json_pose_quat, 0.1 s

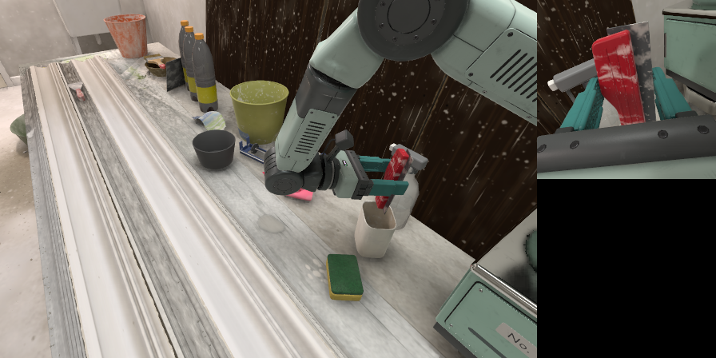R 299 29 915, -50 -86 -13, -86 50 -1, 60. Camera 58 496 1288, 64 -44 -63, -57 -82 0
{"arm": {"position": [0.299, 0.029, 0.915], "rotation": [0.571, 0.371, -0.652, 0.332], "gripper": 0.060}}

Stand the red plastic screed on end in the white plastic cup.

{"arm": {"position": [0.297, 0.026, 0.915], "rotation": [0.569, 0.370, -0.654, 0.333], "gripper": 0.058}}
